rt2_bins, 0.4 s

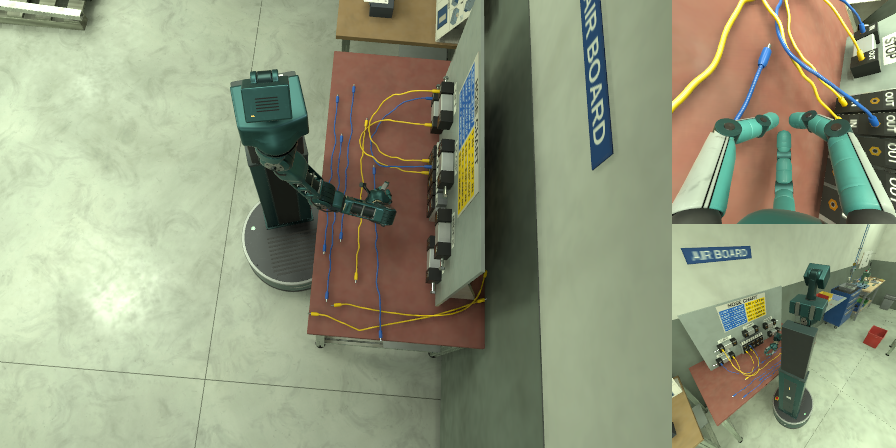R 67 411 46, -62 50 -60, 31 86 40, 15, tips 0 -16 152, 14 8 152, -14 8 152. Base. Camera 805 -21 2122, -29 9 -95, 22 98 3

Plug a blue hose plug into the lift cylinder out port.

0 102 116 126 127 127 182 228 128 128 128 128 128 128 128 128 128 128 128 128
